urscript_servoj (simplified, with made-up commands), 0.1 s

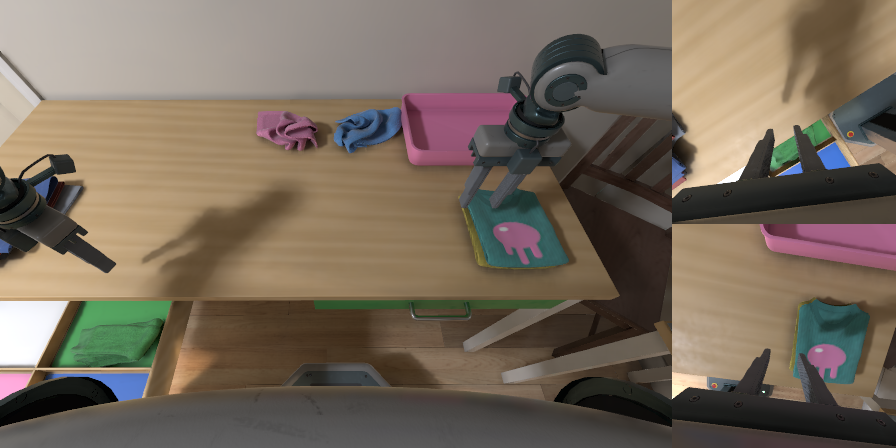R joints 96 58 -100 126 90 -84 68, 479 -289 900, 1 0 -100, 0 -100 0, 50. L joints 74 89 -86 131 81 -81 17, 373 464 845, 0 1 -100, -43 -90 -1, 36. Torso joints 654. Base. Head 0 57. Camera 117 -3 1366, 55 0 -84, 0 -100 0
right: servoj([1.6769, 1.0112, -1.7401, 2.2021, 1.5662, -1.4722, 1.1899])
right: rq_move(156)
left: servoj([1.2897, 1.5522, -1.5081, 2.2889, 1.4177, -1.4115, 0.3051])
left: rq_move(183)
set_torso([0.654])
set_base([0.000, 0.000, 0.0000])
set_head([0.0007, 0.9940])

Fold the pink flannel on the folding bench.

right: servoj([1.6766, 1.0078, -1.7406, 2.1990, 1.5674, -1.4734, 1.1900])
left: servoj([1.2882, 1.5545, -1.5087, 2.2819, 1.4245, -1.4032, 0.2948])
set_base([0.034, 0.022, -0.0015])
set_head([0.0017, 0.9937])
